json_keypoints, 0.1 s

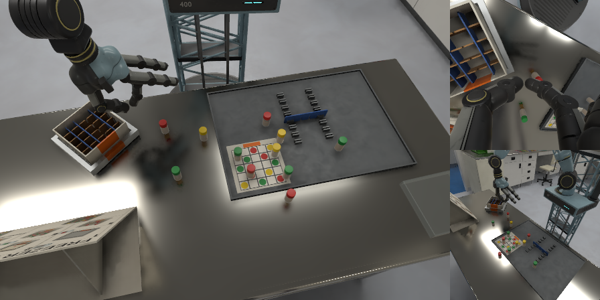R 529 -194 998, -11 19 -98, -47 86 22, 2, tips 0 -15 175, 30 123 158, 0 10 177, -30 124 158. Camera 1022 30 1583, -51 2 -86, 4 100 0
{"arm": {"points": [542.5, -217.1, 1115.4, 534.4, -203.5, 996.0, 524.2, -184.9, 1000.7], "thumb": [0.0, -15.2, 175.0], "index": [30.3, 123.0, 158.3], "middle": [0.0, 9.9, 176.8], "ring": [-30.3, 123.6, 158.0]}}

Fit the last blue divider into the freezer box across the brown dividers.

{"arm": {"points": [530.4, -152.2, 1113.8, 527.6, -140.4, 993.9, 522.1, -118.1, 998.5], "thumb": [0.0, -15.2, 176.0], "index": [30.3, 125.1, 157.4], "middle": [0.0, 12.9, 177.8], "ring": [-30.3, 124.6, 156.1]}}
